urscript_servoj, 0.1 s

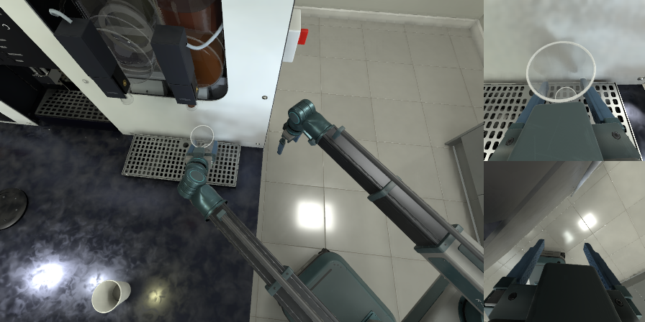R joints 0 149 194 0 -90 0, 793 -170 881, 0 0 -100, 0 -100 0, 80. L joints 5 167 200 45 -55 -60, 962 108 981, 62 -53 -58, -65 -76 0, 64. Torso joints 631. Camera 584 244 1739, 30 -24 -92, -63 -78 0
servoj([0.0003, 0.149, 0.194, -0.0001, -1.5715, -0.0002]) # right
rq_move(0) # right
servoj([0.0828, 0.167, 0.200, 0.7834, -0.9579, -1.0494]) # left
rq_move(51) # left
set_torso([0.631])

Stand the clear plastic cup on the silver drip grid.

servoj([0.0816, 0.167, 0.200, 0.7778, -0.9575, -1.0464]) # left
rq_move(0) # left
